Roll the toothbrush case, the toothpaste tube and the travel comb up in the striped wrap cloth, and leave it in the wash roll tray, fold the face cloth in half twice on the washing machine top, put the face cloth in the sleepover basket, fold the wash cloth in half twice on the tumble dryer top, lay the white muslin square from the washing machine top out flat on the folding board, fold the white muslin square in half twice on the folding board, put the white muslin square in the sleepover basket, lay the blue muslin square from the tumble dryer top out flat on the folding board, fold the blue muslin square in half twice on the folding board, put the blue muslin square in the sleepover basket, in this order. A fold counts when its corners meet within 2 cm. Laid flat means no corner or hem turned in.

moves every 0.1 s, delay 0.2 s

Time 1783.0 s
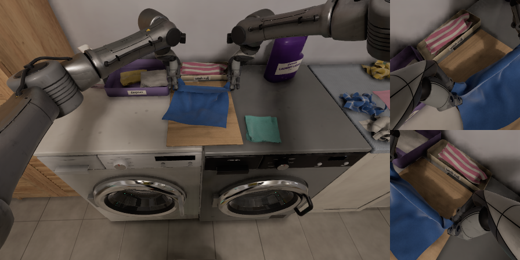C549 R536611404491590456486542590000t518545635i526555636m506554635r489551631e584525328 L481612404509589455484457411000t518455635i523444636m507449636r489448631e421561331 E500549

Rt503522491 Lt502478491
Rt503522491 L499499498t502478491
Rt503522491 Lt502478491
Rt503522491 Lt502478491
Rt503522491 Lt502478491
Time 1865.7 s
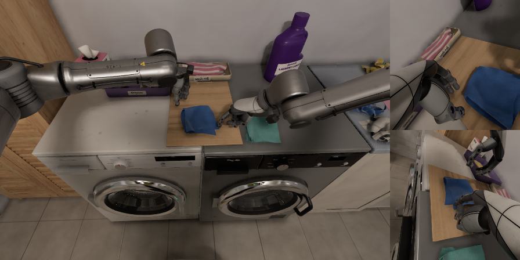C549 R539625359504600497418505557000t527586602i531619631m506544571r489541563e619524308 L485613386495599484466483408038t514476634i525422635m506422635r489421631e403557326 E500549

R512495502500507500500 L473498477505514497500
R512496502500507500500 L475498479505513498500
R508497501 L484498487503508499500
L494499495501503499500
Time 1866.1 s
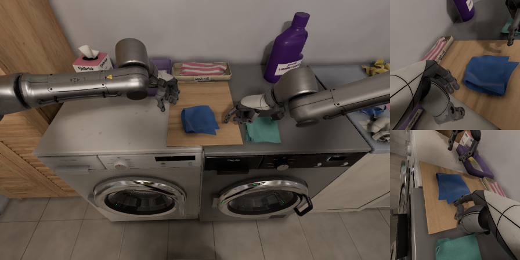C549 R545623361504600497424506565000t527586602i531619631m506544571r489541563e623523305 L474612377496600494447493415039t514477634i525422635m506421635r489421631e386558316 E500549

hold
hold
hold
R499499498 L500499498
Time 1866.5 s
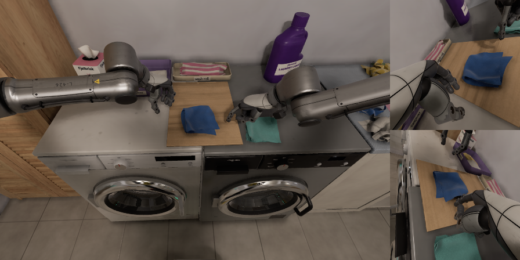C549 R546622361504600496425506566000t527586602i531619631m506544571r489541563e624523303 L472612376497600496443495418039t514477634i525422635m506421635r489421631e381558312 E500549

hold
L500499498
hold
hold
Li500499501
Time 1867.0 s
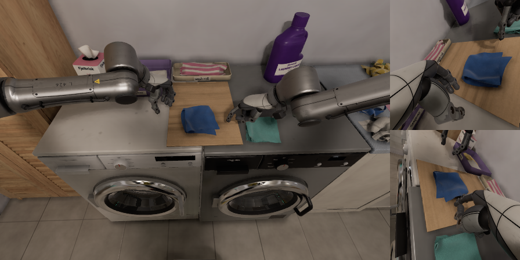C549 R546622361504600496425506566000t527586602i531619631m506544571r489541563e625523303 L472612375497600496443495418039t514477634i525422635m506421635r489421631e381558312 E500549

Lt501493501i501487501m500495502r500499500
Lt506464496i502465497m500476504r499486502
Lt512438483i503441482m499440494r497458498
Lt513434471i503445475m498426477r495441486
Lt510454472i502462474m498444473r494443474
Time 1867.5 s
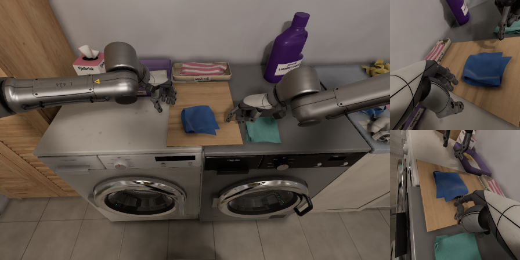C549 R546622361504600496425506566000t527586602i531619631m506544571r489541563e624523303 L472612375497600496443495418039t518456633i526396635m506404639r488412633e381558312 E500549

Lt505479484r495466478
Li500495495m500496496r498491493
Lt501498497i500504505m500508507r500503503
Lt500502500i501515514m500560524r501526517
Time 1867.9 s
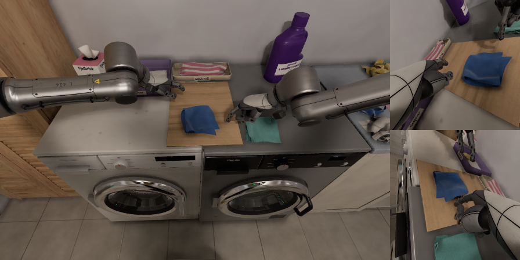C549 R546622361504600496425506566000t527586602i531619631m506544571r489541563e624523303 L472612375497600496443495418042t529400606i529347607m505336613r482347609e381558312 E500549

Lt499509499i502522517m501607498r505582512
Lt498512498i503522515m501601452r507605469
Lt498512499i502515509m500555437r506575435
Lt499505496i501509505
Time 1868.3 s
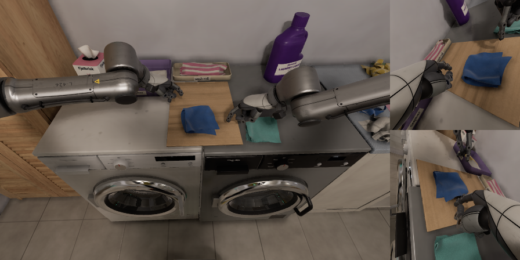C549 R546622361504600496425506566000t527586602i531619631m506544571r489541563e624523303 L472612375497600496443495418000t529403603i530366623m506428628r485410630e381558312 E500549

Lt499506501i499507503
Lt499504501i499505502m500500497r500499494
L501500497500501500500t499503502m500500497
R499500502501497500500 L506503490500506500500
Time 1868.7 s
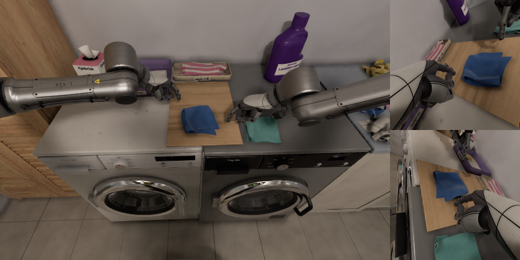C549 R546622361504600496425506566000t527586602i531619631m506544571r489541563e625523303 L472612375497600496443495418000t528412601i531379630m505458575r489460565e381558312 E500549

R499501505501494501500 L511506483500511500500t500501501
R499501506501492501500 L513507480500514499500t500501500m501500497
R499500507501492501500 L514506479500514499500e501500501
R499501506501493501500 L514506479501514499500
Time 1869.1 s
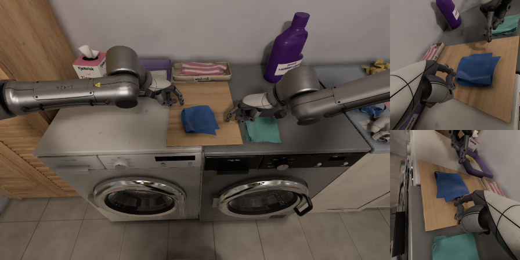C549 R546623363503600497421504562000t527586602i531619631m506544571r489541563e623523304 L475614371497600496434495425000t527414602i531381631m505457574r489459563e381558312 E500549

R499501507501493502500 L514506479501514499500
R498501506501492502500 L515507480500514499500m500500497
R498500507502492501500 L516507483500513499500
R496501506501493501500 L519509489500510499500
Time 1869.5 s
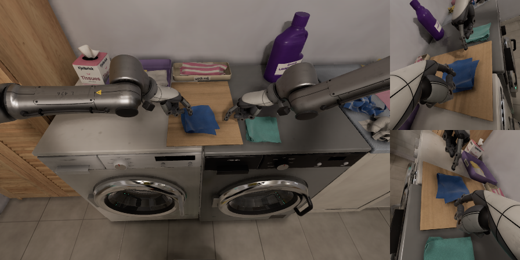C549 R545623366501600499415502552000t527586602i531619631m506544571r489541563e617517308 L481616362497600498420496440000t527414601i531381631m506457573r489459563e381559312 E500549

R494501506501493501500 L521511495500507499500
R492501508501493500500e467490516 L523512497500506499500m500500498
R491503507500492499500e478502514 L522511498501506499500
R490504505500492499500e484507512 L522511498501506498500
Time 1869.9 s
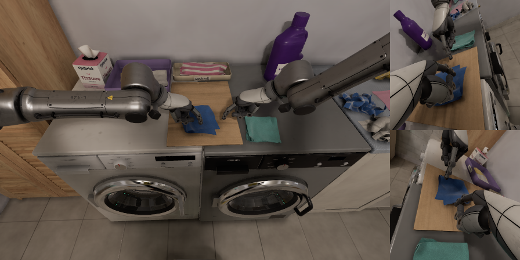C549 R543624370499600501409499543000t527586602i531619631m506544571r489541563e605509313 L490621359498600498413497452000t527415601i531381631m505457572r489459563e385562315 E500549

R491505503500493500500e486508511 L521511498501506498500m501500498
R494502502500496501500e490507508 L514506497
R498500500500498500500e495504504
hold
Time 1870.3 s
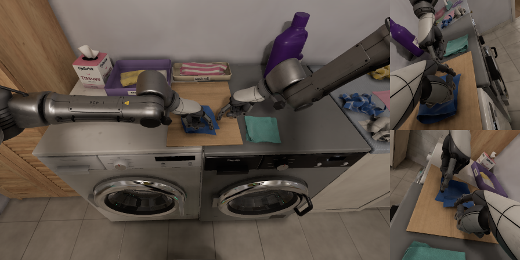C549 R539626372500600501405500533000t527586602i531619631m506544571r489541563e598510318 L499626358499600499409499460000t527415601i531381631m506457571r489459563e392567318 E500549

R499499498 L499499499500500500500
hold
hold
hold
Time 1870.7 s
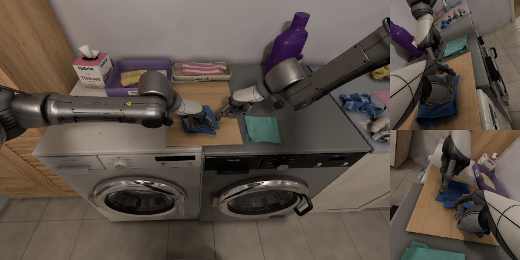C549 R539626372500600501405500532000t527586602i531619631m506544571r489541563e598510318 L499626358500600499409499460000t527415601i531381631m506457571r489459563e393567319 E500549

hold
hold
L500499500
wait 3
R500502498 L500502498
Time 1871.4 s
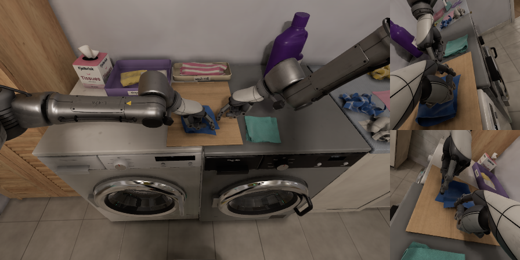C549 R539626372500600501405500532000t527586602i531619631m506544571r489541563e598511318 L499626358500600499409499460000t527415601i531381631m506457571r489459563e393567319 E500549

R499505498 L500505498
R498506498500500501500 L500507498
R498505499 L501507498
R498506498 L501507498
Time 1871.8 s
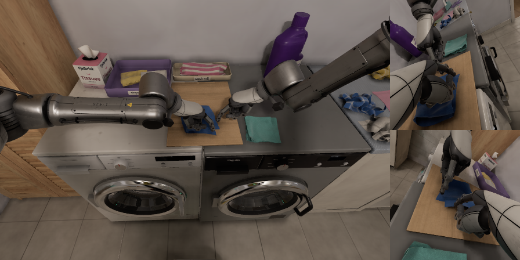C549 R539628372500600501405500532000t527586602i531619631m506544571r489541563e598512319 L499628358500600499409499460000t527415601i531381631m506457571r489459563e393568319 E500549

R498506498499500500500 L501506498
L500504499
R499500499
hold
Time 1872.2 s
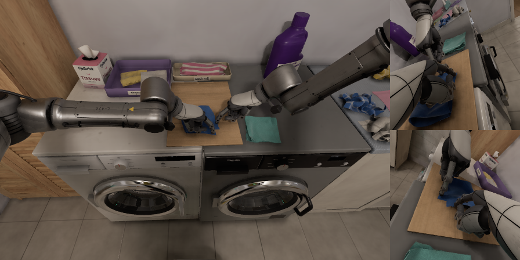C549 R538630372500600500405500532000t527586602i531619631m506544571r489541563e598515319 L500631358500600499409499460000t527415601i531381631m506457571r489459563e393570318 E500549

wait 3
R500499499
R501499499
hold
hold
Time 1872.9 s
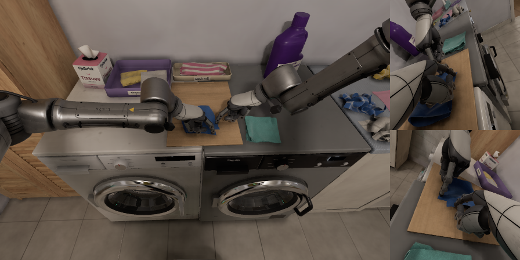C549 R538631372500600500405500532000t527586602i531619631m506544571r489541563e598515320 L500631358500600499409499460000t527415601i531381631m506457571r489459563e394571318 E500549

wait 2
R499500499 L500501498
R499502499 L500502498
R500502499 L500502499
R500502499 L500502499
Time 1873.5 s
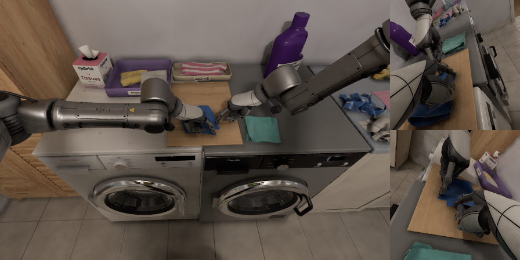C549 R538631372500600500405500532000t527586602i531619631m506544571r489541563e598515320 L500631358500600499409499460000t527415601i531381631m506457571r489459563e394571318 E500549

R500502499 L500502499
R500502499 L500502499
hold
R500501499
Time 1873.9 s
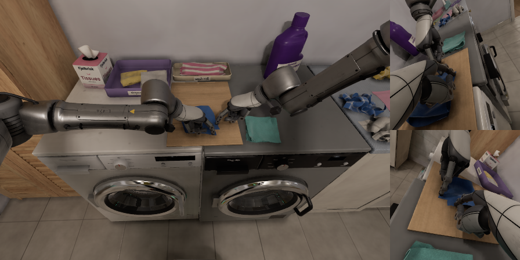C549 R539632372500600500405500532000t527586602i531619631m506544571r489541563e598516320 L500632358500600500409500460000t527415601i531381631m506457571r489459563e394572318 E500549

L499501499
Li500501501
hold
hold
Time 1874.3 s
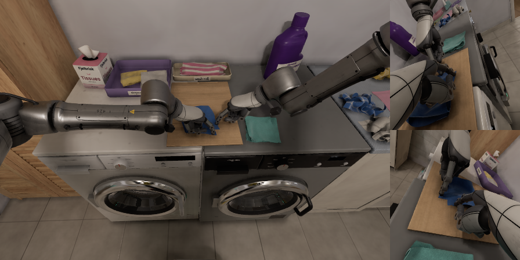C549 R539632372499600500405499532000t527586602i531619631m506544571r489541563e599517320 L500632358500600500409500460000t527415601i531381631m506457571r489459563e394572318 E500549

Ri500499501
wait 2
R499500498
R499500497 L500501499
R499501496
R499501495 L500500499
R498500495i501498500 L500500500i500501500
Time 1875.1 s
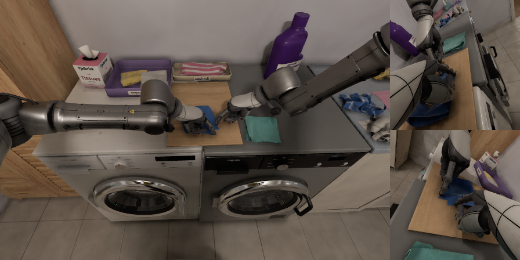C549 R538632372499600500405499532000t527586602i531619631m506544571r489541563e599517320 L500632358501600500409500460000t527415601i531381631m506457571r489459563e394572318 E500549

R498500495 L500501500
R498501495 L500501500
R498500495
R499500495 L500500500i499501500
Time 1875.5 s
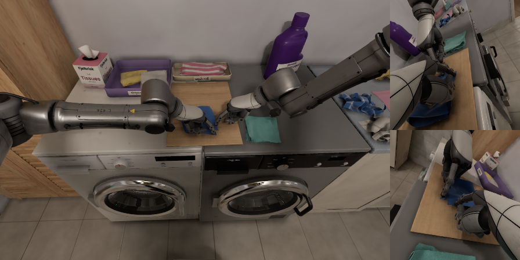C549 R538632370499600500405499532000t527586602i531619631m506544571r489541563e600517319 L500632358500600500409500460000t527415601i532382631m506457571r489459563e394572318 E500549

R499501496
R499501496 L500500500
R498500495 L500500500
R498500495
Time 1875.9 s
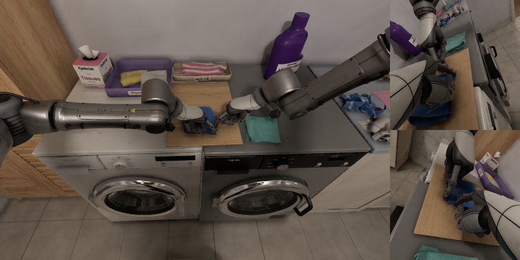C549 R537632369499600500405499532000t527586602i531619631m506544571r489541563e601517319 L500632359500600499409500460000t527415601i531382631m506457571r489459563e394572318 E500549

R499501496
Li499500501
L500501500
Ri500498501
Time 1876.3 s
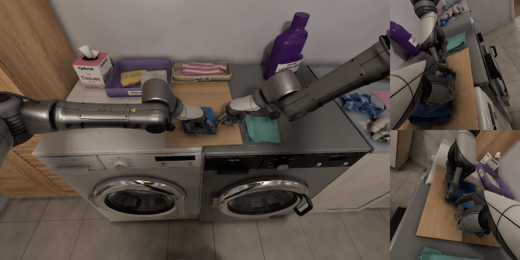C549 R537632368499600500405499532000t527586602i531619631m506544571r489541563e602518319 L500632359500600499408500460000t527415601i531382631m506457571r489459563e394571318 E500549

hold
Li499500500
Ri500498501
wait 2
R500500498 L500500500i500501500
R500500497 L500500501
R500501497 L500500502
R500501497
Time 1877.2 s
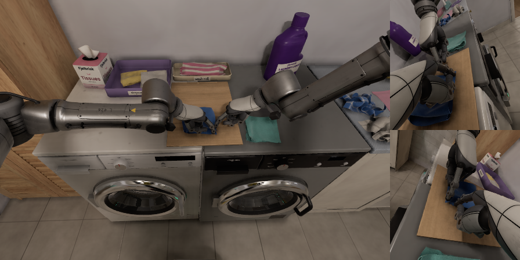C549 R537632368499600500405499532000t527586602i531619631m506544571r489541563e603518318 L500632359500600500408500460000t527415601i531381631m506457571r489459563e394572319 E500549

R499500497i501498501 L500501501
R499500497
hold
R500501498 L499500499
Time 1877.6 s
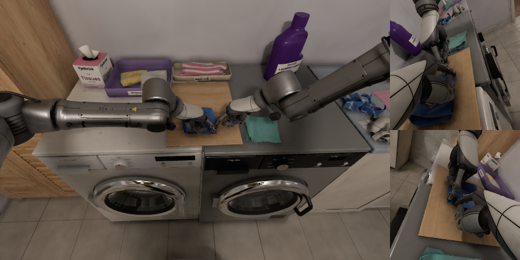C549 R537632367499600500405499532000t527586602i531619631m506544571r489541563e603518318 L500632360500600500408500460000t527415601i531381631m506457571r489459563e395571319 E500549

hold
hold
hold
L499498498
L499495496
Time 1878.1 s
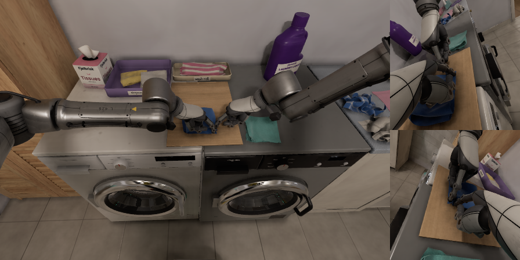C549 R537632367499600500405499532000t527586602i531619631m506544571r489541563e603518318 L500632360500600500408500460000t527415601i531381631m506457571r489459563e395571319 E500549

L499494495
L499493495
R501498499i501497500 L496491495
R502495499 L492488495
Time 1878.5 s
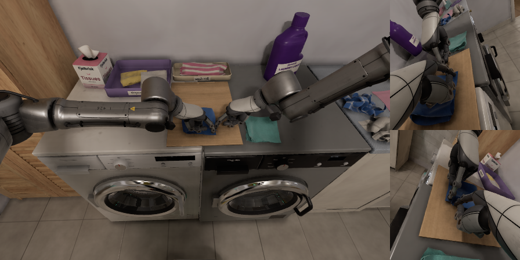C549 R537632367499600500405499532000t527586602i531619631m506544571r489541563e604518318 L500631359500600499409499459000t527415601i531382631m506457571r489459563e394571319 E500549

R502493498i500498500 L490487495
R501492498i499502500 L491488495
L494492496
R501498499
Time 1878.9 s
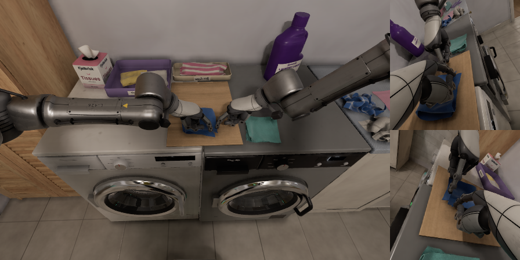C549 R537630366499600500405499532000t527586602i532616631m506544571r489541563e603516317 L497626357500600500409500460000t527415601i531382631m506457571r489459563e391568317 E500549

L500500499500501500500
hold
hold
R507496498501503502500 L489496498500497500500
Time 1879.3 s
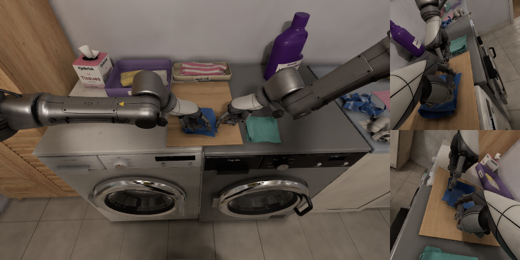C549 R538630366500600500405500532000t527586602i531618631m506544571r489541563e603515317 L496625357500600500408500460000t527415601i531382631m506457571r489459563e389566317 E500549

R514494497502506503500 L478494497500495500500
R518494497502507504500 L474493496500494500500
R517494497502506504500 L475493496500494500500
R517495498502506504500 L474493498500494500500
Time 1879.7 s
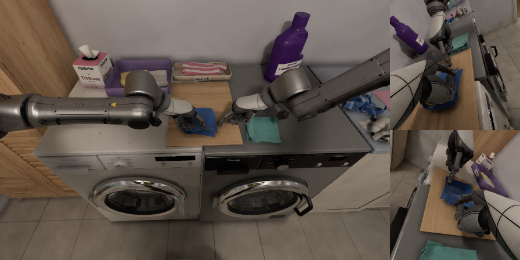C549 R542628366497600501407496537000t527586602i531618631m506544571r489541563e609516314 L490624356500600500410500456000t527415601i531382631m506457571r489459563e386565314 E500549

R516496497502506504500 L473494498500494500500
R515498498503506506500 L473494498500493500500
R514501499504505507500 L474493499500492500500
R514504499505505508500 L475492500500489500500
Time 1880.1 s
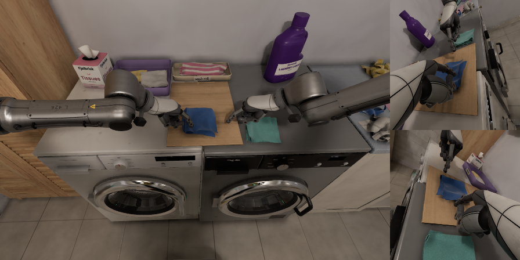C549 R548626366491599505411490545000t527586602i531618631m506544571r489541563e621521306 L479621356500600500415500448000t527415601i531382631m506457571r489459563e377563308 E500549

R513505500505505508500 L475492501500487501500
R514506500505505509500 L475492501500486501500
R513505500505504508500 L476494501500487500500e489493488
R509503499503503505500 L484496500500492500500e492494492
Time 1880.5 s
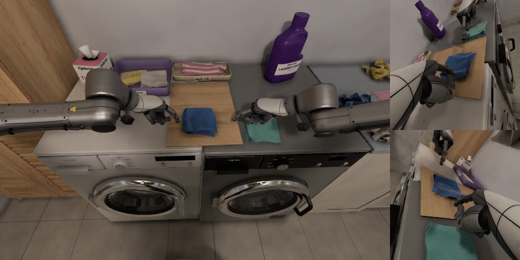C549 R554628366481597512417477550000t527586602i531618631m506544571r489541563e633535296 L468618356500600500424500434000t527415601i531382631m506457571r489459563e369561301 E500549

hold
hold
L500499500
R499498500500501500500 L501498501500499500500
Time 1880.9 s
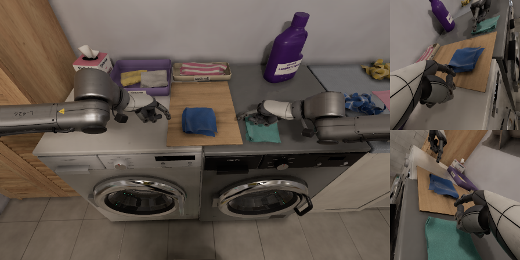C549 R557629367475596516420470552000t527586602i531618631m506544571r489541563e639544290 L463617357500600500431500427000t527415601i531382631m506457571r489459563e366559297 E500549

R500486501498504497500 L505494508499493500500
R501473503495507493500 L509489517498488501500
R502466506493508491500 L511487521498485502500i500499500
R502466506493509491500 L511487522498484502500
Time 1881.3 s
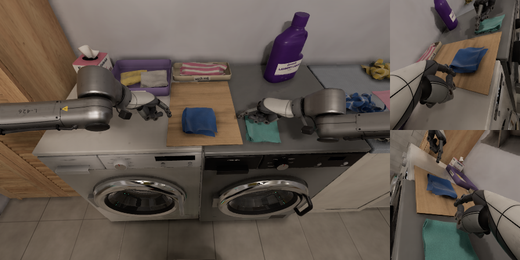C549 R557625367479596515421474556000t527586602i531618631m506544571r489541563e639542290 L464615359500600499436499423000t527415601i531382631m506457571r489459563e367560299 E500549

R502466506493509491500 L511487522499484501500
R503467505493508491500 L511488520499485501500
R501478502495505494500 L507493511499491501500
Re491487505 L502496503500497501500
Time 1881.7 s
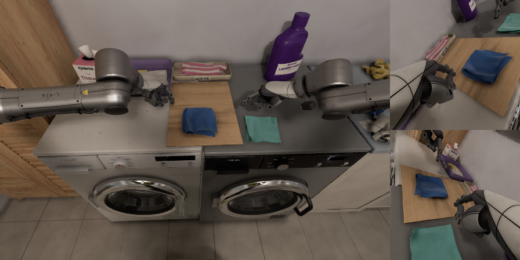C549 R559612370492599507427489567000t527586602i531618631m506544571r489541563e633522293 L469610369499600495456495411000t527415601i531381631m506457571r489459563e376560308 E500549

hold
R500499499500500499500 L500499499
hold
hold
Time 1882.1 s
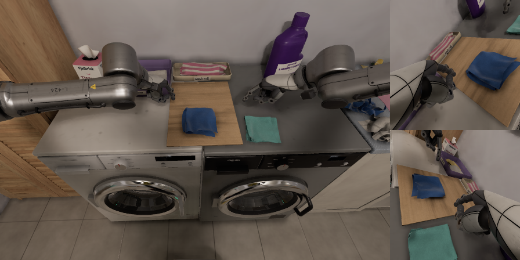C549 R559608370496600504429494570000t527586602i531618631m506544571r489541563e629513294 L470609371498600494460494408000t527415601i531381631m506457571r489459563e380559311 E500549

hold
hold
L499500499
hold
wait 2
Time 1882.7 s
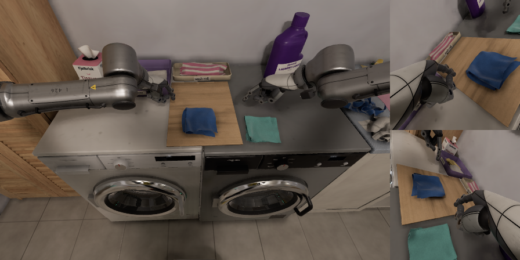C549 R559608370496600504429494570000t527586602i531618631m506544571r489541563e629513294 L470609371498600495460494408000t527415601i531381631m506457571r489459563e379559311 E500549

Lt499502503i500501500m500500499
Lt496515516i498502501m500504508r500502505
Lt489549533i496504502m500489541r499502528
Lt485577530i495505503m500455561r499479559
Lt487569516i496505503m502431552r499441560
Lt492549500m501443522r500435537
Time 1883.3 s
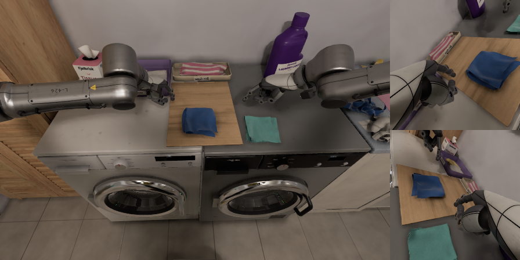C549 R559608370496600504429494570000t527586602i531618631m506544571r489541563e629513294 L470609371498600495460494408000t523431620i529383632m505460584r489463573e379560311 E500549

Lt496525496r501456509
Lm500490499r501482499
Lr500487498
Rt499498503
